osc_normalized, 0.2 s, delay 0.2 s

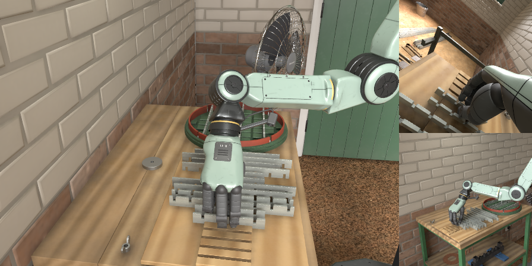R 622 152 29, 1 0 -100, 31 95 0, 9, tips 20 42 149, 31 70 150, 8 70 149, -14 48 80. Base. Camera 776 733 514, -14 -88 -44, -99 16 -1

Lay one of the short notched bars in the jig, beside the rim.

[-0.001, -0.007, 0.007, 0.000, 0.000, 0.000, 1.00, 0.010, 0.080, -0.029, -0.007, -0.044, -0.016, -0.004, -0.042, -0.019, 0.000, 0.000, -0.017, 0.000, 0.000, 0.000]
